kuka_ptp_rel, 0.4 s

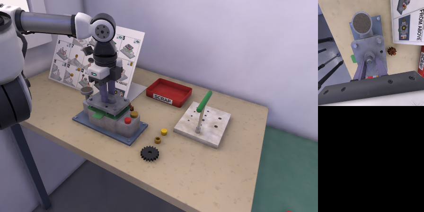R joints -77 94 90 132 87 88 -147, 591 70 115, 0 1 -100, 100 3 0, 26. Torso joints 669. Base. Camera 124 -335 517, 74 34 -58, 46 -88 7

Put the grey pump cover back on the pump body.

PTP_REL {A1 0.12, A2 -0.17, A3 0.45, A4 0.00, A5 0.43, A6 -0.22, A7 -0.11}
GRIP(0.0)
